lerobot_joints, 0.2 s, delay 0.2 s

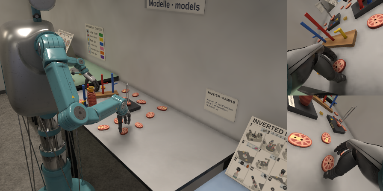R joints -2 42 -24 108 46 -49 -17, 357 -230 38, 0 0 -100, 73 68 0, 80, tips 15 -1 125, 22 94 126, 4 94 126. L joints 12 51 -22 68 95 -54 -78, 400 416 15, 1 -1 -100, -60 80 -2, 66, tips 16 -4 125, 21 -85 126, 5 -85 126. Torso joints 435. Base. Camera -146 -1298 750, 46 79 -41, 86 -51 0
{"right_j1.pos": -1.8, "right_j2.pos": 42.5, "right_j3.pos": -24.1, "right_j4.pos": 108.3, "right_j5.pos": 46.4, "right_j6.pos": -48.6, "right_j7.pos": -17.5, "right_grip.pos": 83, "right_thumb_x.pos": 15.1, "right_thumb_y.pos": -0.5, "right_thumb_z.pos": 124.5, "right_index_x.pos": 21.6, "right_index_y.pos": 94.1, "right_index_z.pos": 126.0, "right_middle_x.pos": 3.7, "right_middle_y.pos": 94.1, "right_middle_z.pos": 125.6, "left_j1.pos": 11.9, "left_j2.pos": 50.8, "left_j3.pos": -21.7, "left_j4.pos": 68.1, "left_j5.pos": 95.5, "left_j6.pos": -53.6, "left_j7.pos": -77.7, "left_grip.pos": 68, "left_thumb_x.pos": 15.6, "left_thumb_y.pos": -4.1, "left_thumb_z.pos": 124.6, "left_index_x.pos": 21.4, "left_index_y.pos": -84.9, "left_index_z.pos": 125.7, "left_middle_x.pos": 4.6, "left_middle_y.pos": -84.8, "left_middle_z.pos": 125.8, "t1.pos": 434.5, "forward.pos": 0.0, "left.pos": 0.0, "turn_left.pos": 0.0}

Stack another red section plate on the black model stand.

{"right_j1.pos": -1.8, "right_j2.pos": 42.5, "right_j3.pos": -24.1, "right_j4.pos": 108.3, "right_j5.pos": 46.4, "right_j6.pos": -48.6, "right_j7.pos": -17.4, "right_grip.pos": 83, "right_thumb_x.pos": 15.2, "right_thumb_y.pos": 0.1, "right_thumb_z.pos": 124.6, "right_index_x.pos": 21.6, "right_index_y.pos": 94.3, "right_index_z.pos": 126.0, "right_middle_x.pos": 3.7, "right_middle_y.pos": 93.7, "right_middle_z.pos": 125.6, "left_j1.pos": 9.7, "left_j2.pos": 53.1, "left_j3.pos": -20.9, "left_j4.pos": 73.0, "left_j5.pos": 94.7, "left_j6.pos": -51.5, "left_j7.pos": -71.8, "left_grip.pos": 70, "left_thumb_x.pos": 15.2, "left_thumb_y.pos": -4.4, "left_thumb_z.pos": 124.8, "left_index_x.pos": 21.4, "left_index_y.pos": -89.1, "left_index_z.pos": 125.3, "left_middle_x.pos": 3.6, "left_middle_y.pos": -89.2, "left_middle_z.pos": 125.2, "t1.pos": 434.5, "forward.pos": 0.0, "left.pos": 0.1, "turn_left.pos": 0.0}
